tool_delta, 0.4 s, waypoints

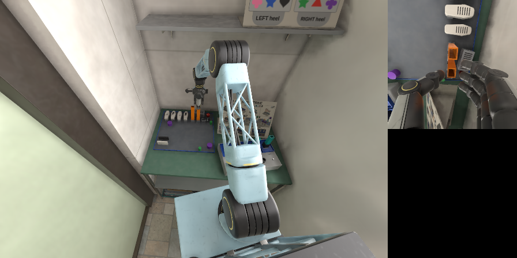R 39 751 881, 0 100 5, 5 -5 100, 34, tips 0 -30 175, 30 28 178, 0 27 178, -30 28 178. Base. Camera 952, 0 77 64, 100 0 0

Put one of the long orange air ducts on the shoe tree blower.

R494495603500500501501t500500500i500500500m500501500r500500500 B500500500
